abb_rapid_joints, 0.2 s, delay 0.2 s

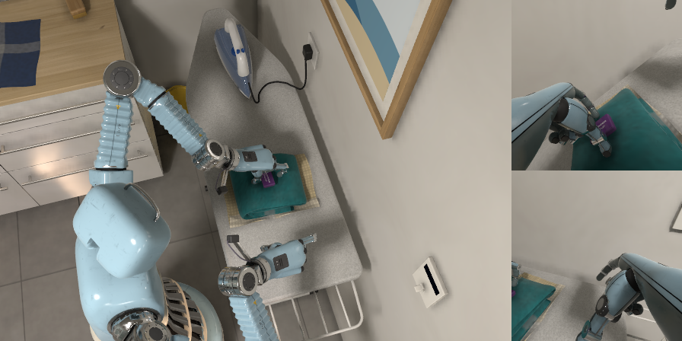R joints 61 43 -24 141 44 -102 90, 480 -11 1031, 0 50 -87, 100 0 0, 73, tips 17 23 126, 16 155 128, 7 69 82, -9 63 72, -21 60 63. L joints -31 126 36 136 48 -47 93, 489 228 954, 0 0 -100, -100 0 0, 31, tips 17 -51 128, 16 -128 127, 7 -68 81, -9 -61 68, -21 -61 61. Torso joints 311. Camera 289 -427 2337, 11 44 -89, 97 -26 -1
T_ROB_R: MoveAbsJ [60.8,43.2,-24.2,141.3,44.3,-101.6,89.6], vmax, fine, tool0;
T_ROB_R: g_MoveTo 72.8;
T_ROB_R: Set_thumb [16.6,22.6,126.3];
T_ROB_R: Set_index [16.4,155.0,127.6];
T_ROB_R: Set_middle [7.1,68.6,81.9];
T_ROB_R: Set_ring [-9.5,63.1,71.6];
T_ROB_R: Set_little [-20.8,60.2,63.0];
T_ROB_L: MoveAbsJ [-31.2,126.3,35.5,136.3,47.8,-46.8,92.9], vmax, fine, tool0;
T_ROB_L: g_MoveTo 30.7;
T_ROB_L: Set_thumb [17.3,-50.7,128.0];
T_ROB_L: Set_index [16.1,-127.7,127.5];
T_ROB_L: Set_middle [6.8,-68.1,80.8];
T_ROB_L: Set_ring [-9.2,-61.2,67.9];
T_ROB_L: Set_little [-21.1,-60.7,60.5];
Set_torso [310.6];

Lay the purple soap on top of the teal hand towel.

T_ROB_R: g_MoveTo 73.2;
T_ROB_R: Set_thumb [16.4,23.3,126.3];
T_ROB_R: Set_middle [7.5,69.2,81.8];
T_ROB_R: Set_ring [-9.5,63.2,71.3];
T_ROB_R: Set_little [-20.2,60.0,62.5];
T_ROB_L: MoveAbsJ [-30.3,126.0,35.5,136.2,48.9,-46.9,91.9], vmax, fine, tool0;
T_ROB_L: g_MoveTo 31.4;
T_ROB_L: Set_thumb [16.5,-50.6,128.0];
T_ROB_L: Set_index [16.0,-127.5,127.5];
T_ROB_L: Set_middle [7.2,-68.5,80.9];
T_ROB_L: Set_ring [-10.0,-62.8,71.8];
T_ROB_L: Set_little [-19.8,-60.6,62.8];
